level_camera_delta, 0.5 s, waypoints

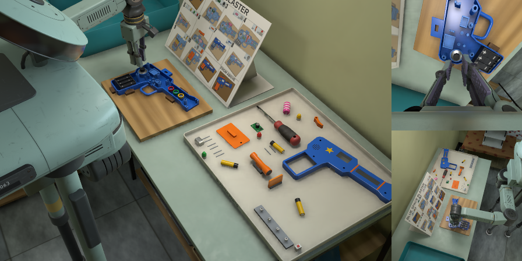R -213 916 1261, 0 100 0, -54 0 -84, 22. Base. Camera 1004, -2 71 71, 100 3 0

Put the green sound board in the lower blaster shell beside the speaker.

R512490491500494500505
